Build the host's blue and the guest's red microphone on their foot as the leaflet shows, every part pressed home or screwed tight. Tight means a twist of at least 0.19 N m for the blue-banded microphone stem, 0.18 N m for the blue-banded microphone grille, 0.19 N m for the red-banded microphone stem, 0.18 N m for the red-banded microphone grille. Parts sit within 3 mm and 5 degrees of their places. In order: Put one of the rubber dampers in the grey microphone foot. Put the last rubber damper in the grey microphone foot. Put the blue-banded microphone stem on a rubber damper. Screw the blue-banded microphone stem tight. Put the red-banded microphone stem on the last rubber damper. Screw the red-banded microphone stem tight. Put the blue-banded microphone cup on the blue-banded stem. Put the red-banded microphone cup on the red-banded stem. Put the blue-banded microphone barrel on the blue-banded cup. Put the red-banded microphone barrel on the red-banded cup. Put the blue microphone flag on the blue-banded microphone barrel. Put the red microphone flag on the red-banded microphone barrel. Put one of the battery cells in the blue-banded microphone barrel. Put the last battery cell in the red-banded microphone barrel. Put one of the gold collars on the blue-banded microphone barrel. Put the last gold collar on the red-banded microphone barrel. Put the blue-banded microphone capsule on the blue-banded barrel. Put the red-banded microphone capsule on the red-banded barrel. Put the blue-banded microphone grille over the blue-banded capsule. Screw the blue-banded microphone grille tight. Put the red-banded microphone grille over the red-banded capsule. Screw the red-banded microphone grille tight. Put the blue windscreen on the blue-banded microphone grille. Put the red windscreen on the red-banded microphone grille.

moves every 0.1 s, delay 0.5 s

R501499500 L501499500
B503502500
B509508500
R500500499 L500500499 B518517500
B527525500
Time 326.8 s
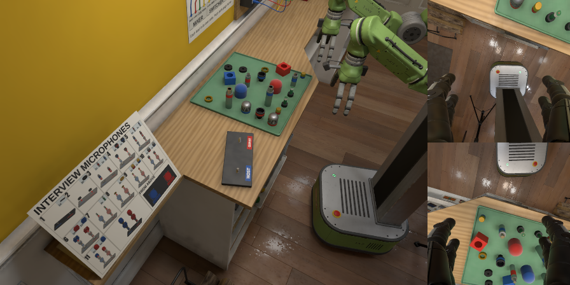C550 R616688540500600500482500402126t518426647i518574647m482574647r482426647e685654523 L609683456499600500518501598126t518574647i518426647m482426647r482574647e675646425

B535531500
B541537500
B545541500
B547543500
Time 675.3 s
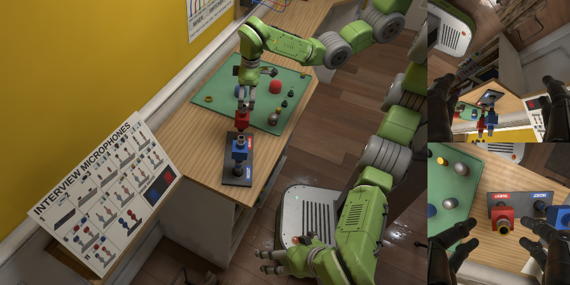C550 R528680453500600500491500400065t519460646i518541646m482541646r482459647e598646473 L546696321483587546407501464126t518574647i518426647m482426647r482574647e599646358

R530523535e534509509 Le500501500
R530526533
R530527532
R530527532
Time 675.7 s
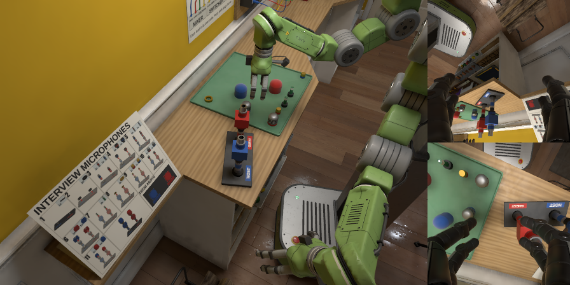C550 R541684470499600499491499400065t519460646i518541646m482541646r482459647e613649481 L547695321483587546407500464126t518574647i518426647m482426647r482574647e599646358

R529527531500501500500
R529527530
R527524528
R525522526
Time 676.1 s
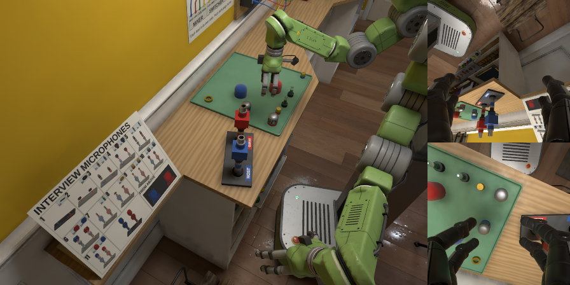C550 R553695484500600500491500400065t519460646i518541646m482541646r482459647e627654484 L547696321483587546407501464126t518574647i518426647m482426647r482574647e599647358

R521519522
R517517518
R512516513
R508516509
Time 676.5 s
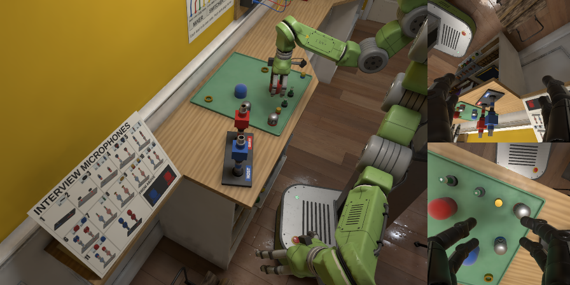C550 R565706497500600499490499400065t519460646i518541646m482541646r482459647e639658482 L547696321483587546407500464126t518574647i518426647m482426647r482574647e599647358

R504513504
R502509501
R501504501
hold
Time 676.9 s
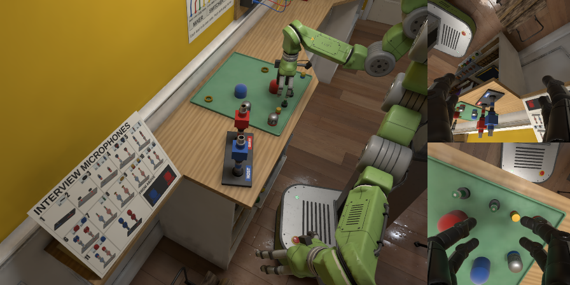C550 R572714505500600499490499400065t519460646i518541646m482541646r482459647e644660480 L547696321483587546407500464126t518574647i518426647m482426647r482574647e599647358

hold
R501504501t500503500i500497500m500497500r500503500
R501508501t500508500i500491500m500492500r500508500
R501511500t500512500i500488500m500488500r500512500
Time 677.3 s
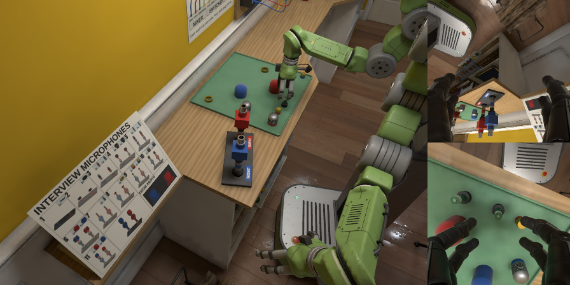C550 R573718506500600500490500400065t519460646i518541646m482541646r482459647e645661479 L547696321483587546407500464126t518574647i518426647m482426647r482574647e599647358

R501512501t500511500i500488500m500488500r500512500
R501512501t500511500i500488500m500488500r500512500
R501510501t500501500i500497500m500497500r500503500
R501508500t500507498i500489497m500489497r500511497
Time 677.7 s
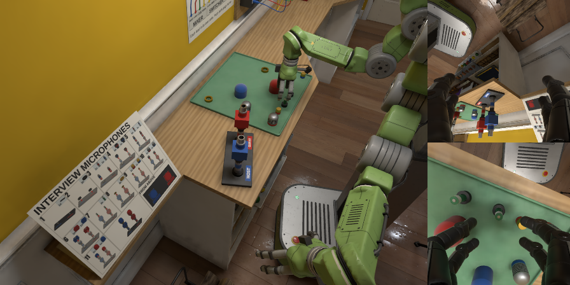C550 R573720506500600500490500400060t519463646i518538646m482538647r482462647e645661479 L547696321483587546407500464126t518574647i518426647m482426647r482574647e599647358

R501506500t500503500i500497500m500496500r500504500
Rt500504500i500495499m500494499r500506499
Rt500509498i500487496m500487496r500513496
Rt500499501i500501501m500501501r500499501
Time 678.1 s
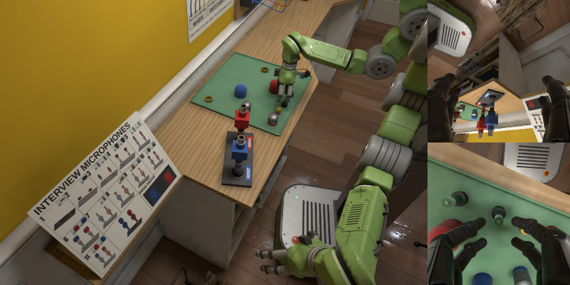C550 R573725506500600500490500400034t519475646i518525646m482525647r482475647e645662479 L547696321483587546407500464126t518574647i518426647m482426647r482574647e599647358

Rt500505499i500493499m500493499r500507499
Rt500496502i500507503m500507503r500493503
hold
Rt500502501i500500501m500499501r500501501
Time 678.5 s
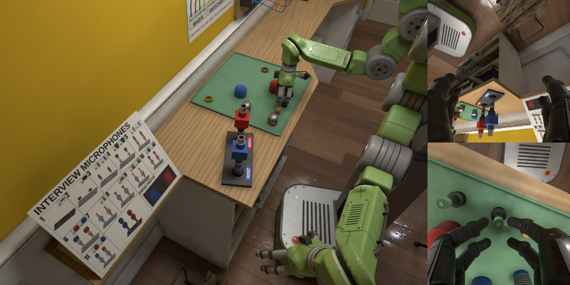C550 R573726506500600500490500400022t519480645i518518645m482518645r482482645e645662479 L547696321483587546407500464126t518574647i518426647m482426647r482574647e599647358

R501501501
Rt500505500i500496500m500495500r500505500
Rt500505500i500496500m500496500r500504500
Rt500505500m500496500r500504500
